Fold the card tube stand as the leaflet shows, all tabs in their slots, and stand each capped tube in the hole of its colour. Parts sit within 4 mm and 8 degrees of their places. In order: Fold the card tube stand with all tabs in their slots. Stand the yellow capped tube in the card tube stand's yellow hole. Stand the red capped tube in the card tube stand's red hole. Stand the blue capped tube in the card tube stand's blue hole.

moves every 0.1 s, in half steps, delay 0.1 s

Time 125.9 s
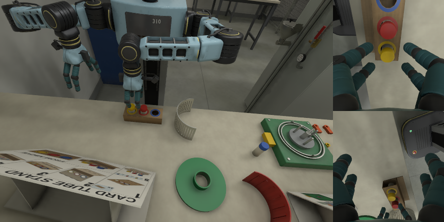C549 R426606378501600500535499594109t518437631i519563631m481563631r481437631e364570418 L477618361500600501498501400044t519530631i519470631m481469631r481530631e555561374

L626486467501492498500
L630492466501490498500
L634494464501490498500
L636496462501490498500
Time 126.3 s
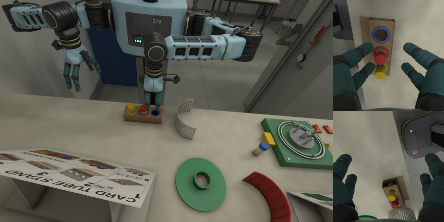C549 R426606378501600500535499594109t518437631i519563631m481563631r481437631e364570418 L498614356499600501503501400044t519530631i519470631m481469631r481530631e571560379

L636498462501490498500
L633500460501490498500
L633502460500490497500e567506554
Re501496498 L630504460500490497500
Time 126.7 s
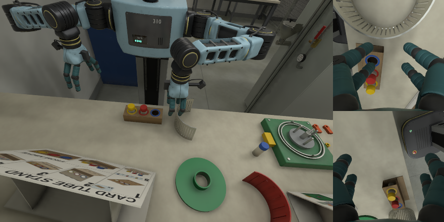C549 R426606378501600500535499594109t518437631i519563631m481563631r481437631e364570418 L517613350499600501508501400044t519530631i519470631m481469631r481530631e586562387

L629504462500490497500
L627504460498490499500
L627506460498490499500
L628506459498490499500
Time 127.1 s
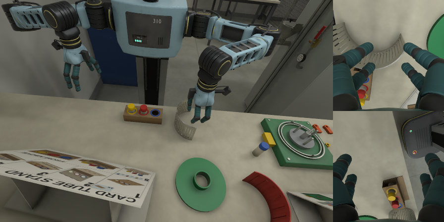C549 R426606378501600500535499594109t518437631i519563631m481563631r481437631e364570418 L540614343499600501514502401044t519530631i519470631m481469631r481530631e595563396

L631506458500490497500
L632506457500490497500
L632506457501490498500
L628506459498490499500
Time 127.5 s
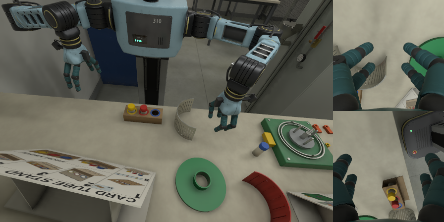C549 R426606378501600500535500594109t518437631i519563631m481563631r481437631e364569418 L558614336499600501518502402044t519530631i519470631m481469631r481530631e600565401

L623504462498490499500
L620504465498490499500
L619506467500490497500
L619514467500490497500
